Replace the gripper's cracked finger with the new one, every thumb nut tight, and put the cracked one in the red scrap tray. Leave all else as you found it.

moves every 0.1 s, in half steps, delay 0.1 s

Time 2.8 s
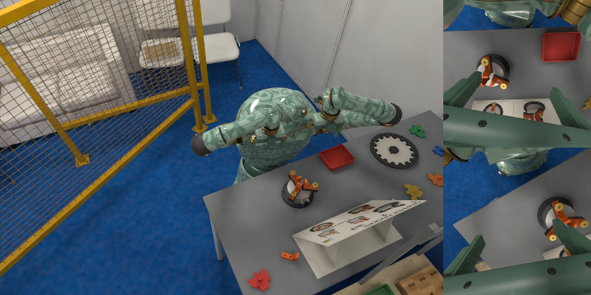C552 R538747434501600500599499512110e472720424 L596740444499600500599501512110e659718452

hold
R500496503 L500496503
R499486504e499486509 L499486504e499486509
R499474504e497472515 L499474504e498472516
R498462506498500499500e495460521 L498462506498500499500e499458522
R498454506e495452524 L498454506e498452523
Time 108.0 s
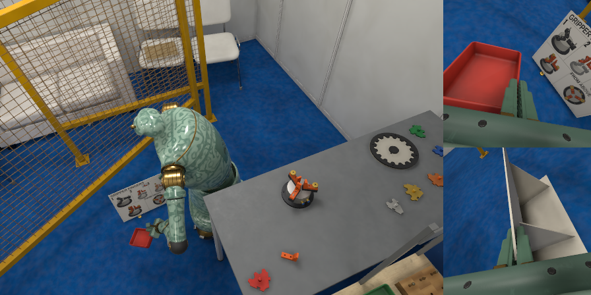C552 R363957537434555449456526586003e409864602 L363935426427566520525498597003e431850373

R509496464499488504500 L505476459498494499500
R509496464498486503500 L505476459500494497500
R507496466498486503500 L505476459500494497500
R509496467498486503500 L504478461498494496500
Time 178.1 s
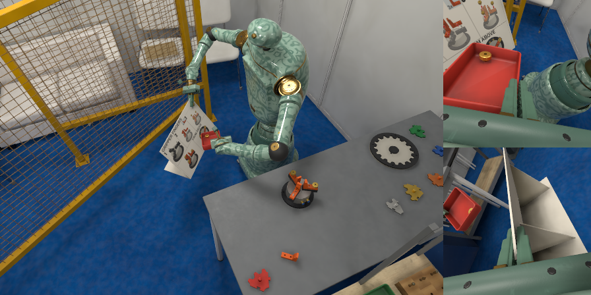C552 R437817582495560420420545539003e476755681 L486813509491562578599494516003e551756440

R480380500496480502500e496468505 L555392483516504505500
R482382501496482502500e491474496 L555392483516506505500
R482382501493484503500 L555392483516504505500
R482384501493486503500 L553392482516504505500
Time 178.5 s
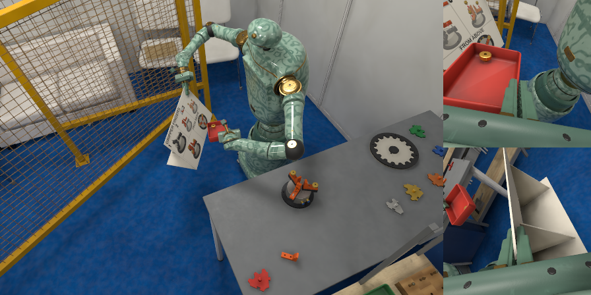C552 R433794582508561421415546526003e474748681 L497792506492553584599495513003e566748436

R483380500493486503500 L555392483516504505500
R484380498493486503500 L555392483516506505500
R486382499492488501500 L551398485516506505500
R488380499491490499500 L545406486515504503500
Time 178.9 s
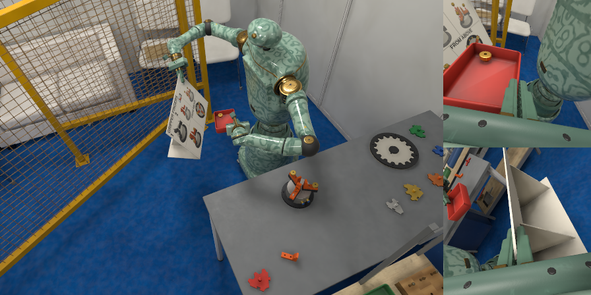C552 R430770583518560422412546515003e471743679 L508770502492544590599497510003e580742435

R490380497490492500500 L535426489512504504500
R490378497490492500500 L526448492
R492380497488494499500e479464475 L514472495506502502500
R492380497488496499500 L506488499
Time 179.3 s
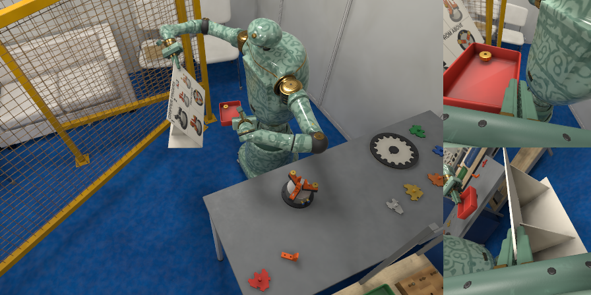C552 R428746583525557422412547506003e466738673 L515757500493538592600498508003e588739436

R494380498488496499500
R495382496488494499500
R495386496488496499500
R495398496488496499500
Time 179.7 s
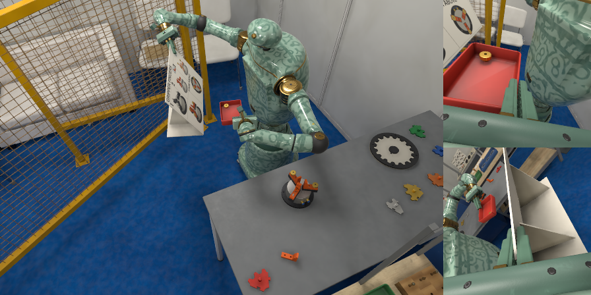C552 R427721582530552420413549499003e461729666 L515757500494537593600498508003e589739436

R497420498
R498442499491498499500
R500470500
R500488500
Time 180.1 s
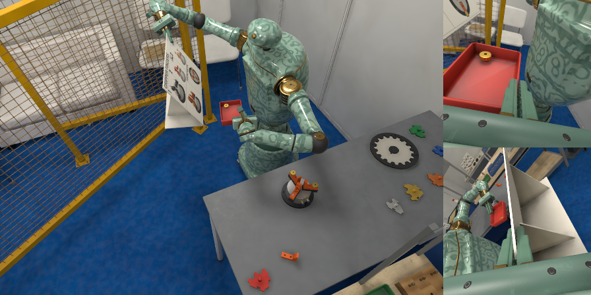C552 R427707582532550419413549496003e459721660 L515757500494537593600498508003e589739436

hold
hold
R502496501497500498500
hold
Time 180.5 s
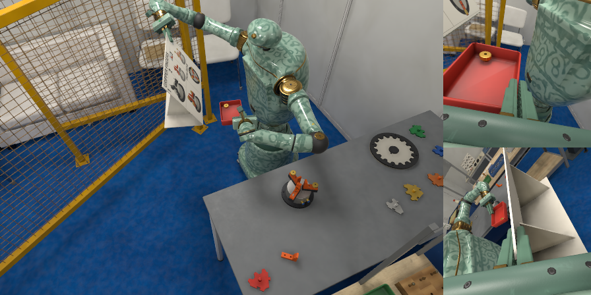C552 R426707582531549419413549496003e459721659 L515757500494537593600498508003e589739436

L502496501
L503496502
hold
R502496501497500498500
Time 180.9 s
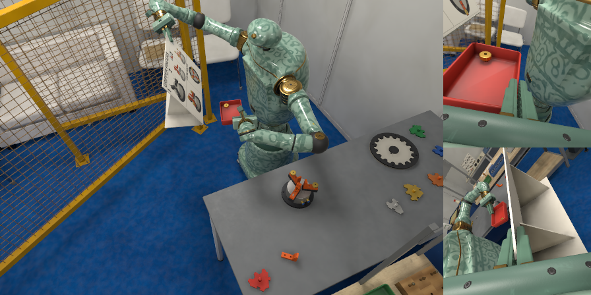C552 R426707582532549419413549496003e459721659 L515756500494537593600498508003e589738436

hold
hold
R502498501496500499500 B500500501
B501499505
B503499511
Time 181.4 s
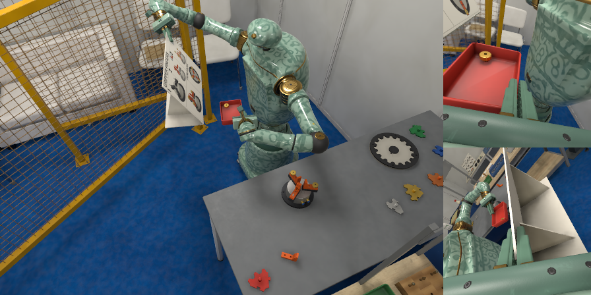C552 R426707582532549419413550496003e459721659 L515756500493537593600498508003e589738436

R501496498 B505499516
L501500498 B507498521
R501496498 B508497527
B510497533
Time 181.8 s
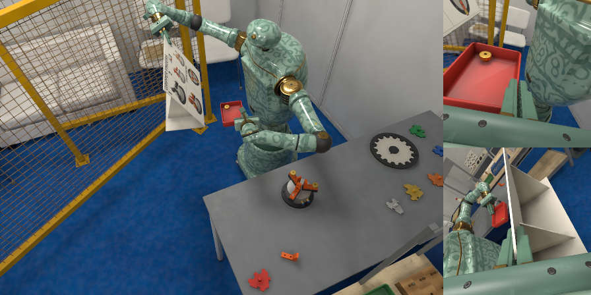C552 R424706575535549420414550492003e453721654 L517756498490537592599498512003e593738437

B512497538
B514496544
B515495549
B516495552
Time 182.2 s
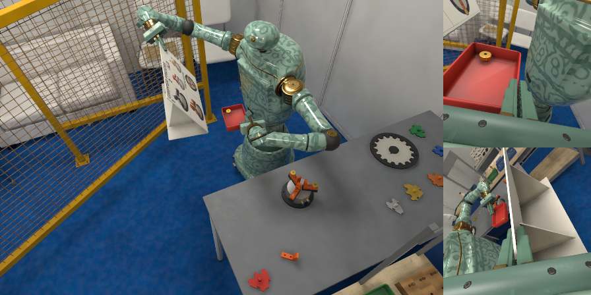C552 R420706559544549425415550483003e441721640 L521757492480537591597498523003e603738439

B518495557
B519495562
B520495566
B522494570
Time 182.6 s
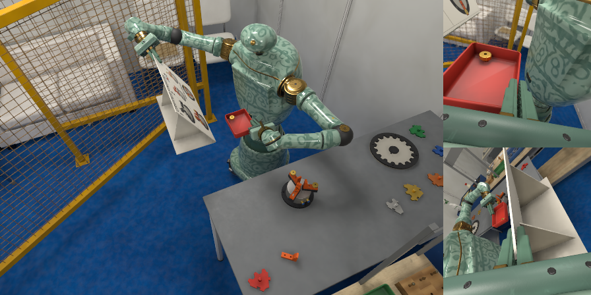C552 R418707534556549433419550469003e424721618 L527757484465537586592498538003e617738445

B523494574
L500498500 B524494576
B525494579
B526493582
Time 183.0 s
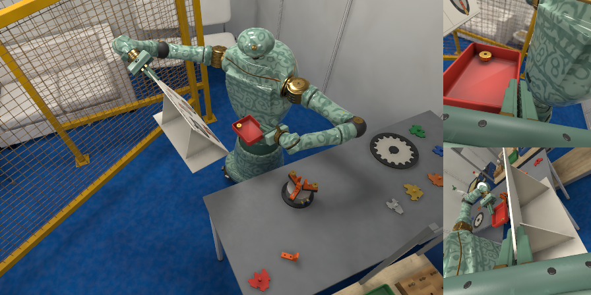C552 R420707502568549446427550453003e410721585 L538756476448537577582498557003e634738457

B526493584
B526493586
B527493588
B528493589
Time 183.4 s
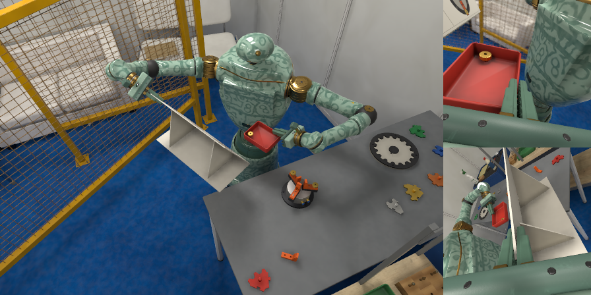C552 R432707466579549464441550437003e401721544 L552756469431537562566498575003e650738474

B529493591
B529493591
B529493591
B528493591
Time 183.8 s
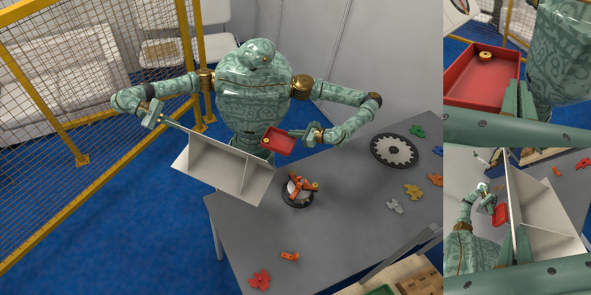C552 R453707431586549486459550424003e404721499 L569756465417537542545498589003e662738495

B528494589
B528493589
B527493587
B527493586
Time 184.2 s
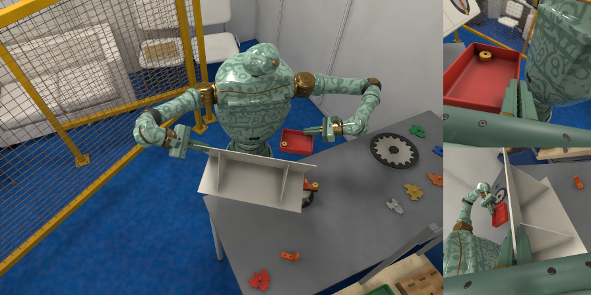C552 R483707404587549508480550416003e418721456 L586756466409537519520498598003e668738519

B526494584
B525494581
B525494578
B524494576
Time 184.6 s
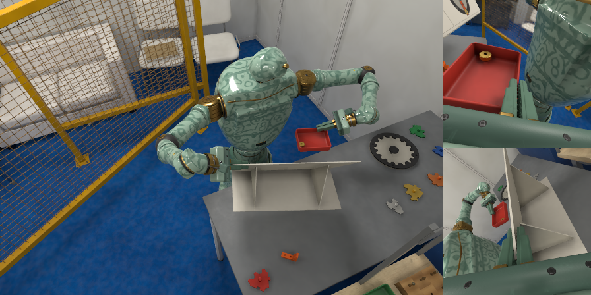C552 R517707386582549529501550413003e440721421 L601757472407537497496498600003e668738543

B523494573
B521494569
B520494565
B519495561
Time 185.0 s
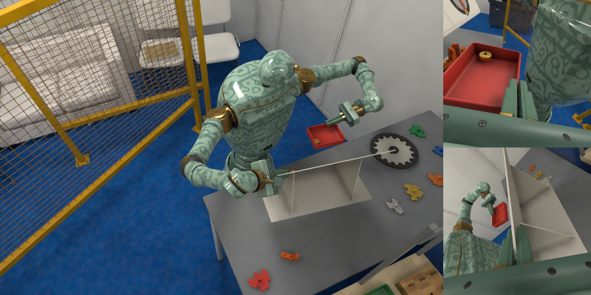C552 R549707377574549546520550415003e467721395 L613756479410537477475498597003e664738563

B518495557
B516495552
B515496548
B513496542
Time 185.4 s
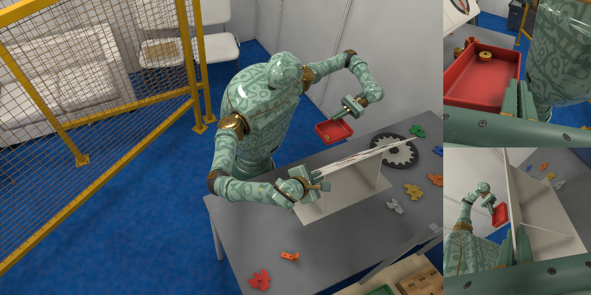C552 R575707375566549558533550420003e491721379 L621757486415537463459498591003e657738577

B511497537
B510497532
B509498527
B506498521
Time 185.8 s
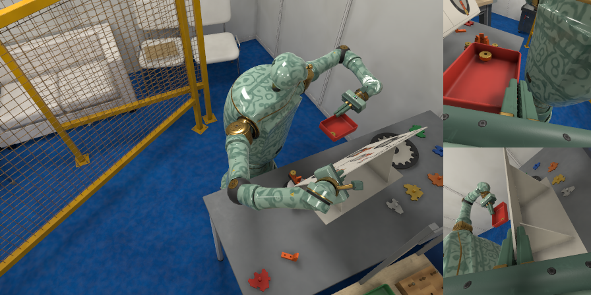C552 R592707376559549565542550424003e508721371 L626756492420537453449498586003e651738586

B504498515
B503499509
hold
hold
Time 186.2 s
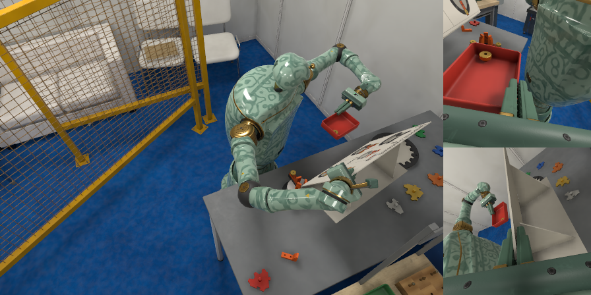C552 R599706378556549567546550426003e516721368 L627756495422537450445498584003e648738590

hold
hold
hold
hold
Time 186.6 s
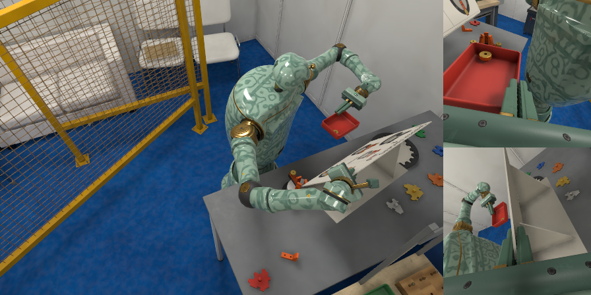C552 R599707377556549567546550426003e516721368 L628756495422537450445498584003e648738590

R493498483502502497500
R487500461502504497500
R481502434504508498500
R477504416504512498500 L498502499
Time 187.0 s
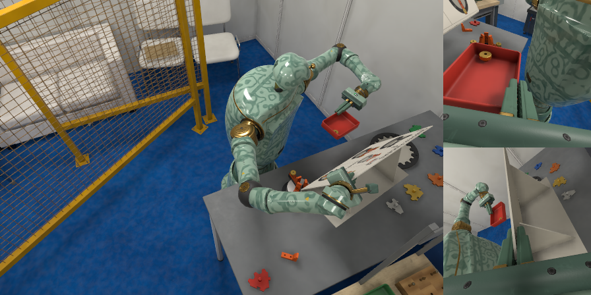C552 R597707372556549566545550425003e515720368 L628756495422537450445498584003e648738590

R473504401502514497500 L504514491500504500500
R470508394504514495500 L510530480500508500500
R473520394504514495500 L516550465497512500500
R476536404504514495500 L521568454497516500500
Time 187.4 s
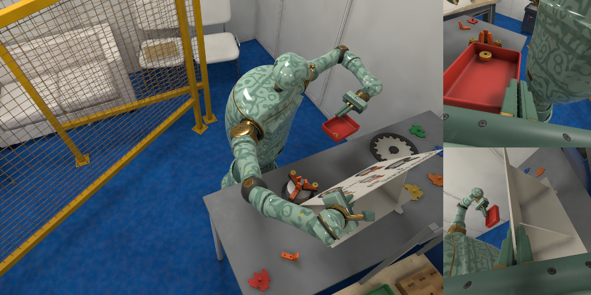C552 R591709352562549562538550423003e518717369 L629761492420537453448498586003e651740587

R483558431502510497500 L521582451498516499500
R489574460501506498500 L518588454500514500500
R492586484 L513588465498510499500
R494588498 L509584477498508499500
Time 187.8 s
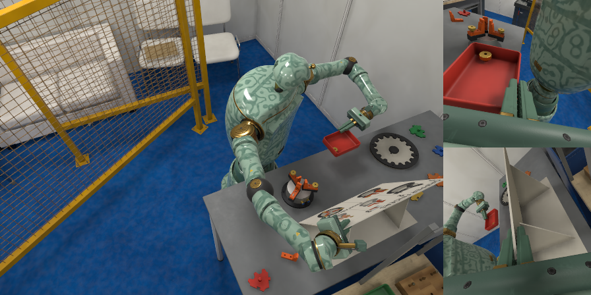C552 R588723339566549558533550420003e522718369 L634778482415536462459498591003e659747572

R496590505 L504582491e507526470
R496584505 L502578497
R498566503 L500564500
R498546503 L497548500
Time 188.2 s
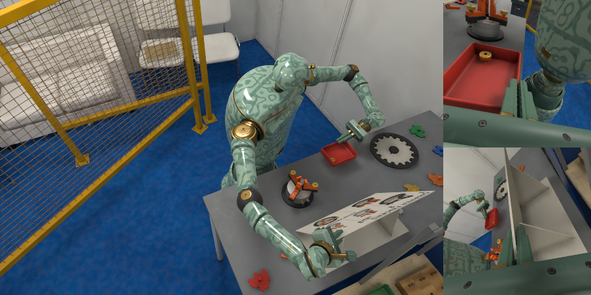C552 R588741339566549558533550420003e514730367 L635795480414537464461499592003e661754565

R498522503502500497500 L499524502
hold
hold
hold
